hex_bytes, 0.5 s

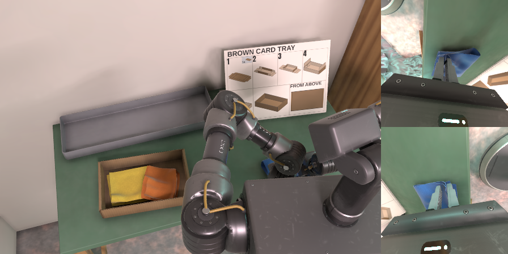R 378 1183 689, -13 93 35, 24 37 -90, 15. L 293 1176 656, 16 89 42, -29 -36 89, 6. Base. Camera 1203, -2 79 61, 100 2 0

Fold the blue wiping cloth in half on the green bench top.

8248807BF5C080E810C0F7FD7727B194F7FF7E1C53800800800
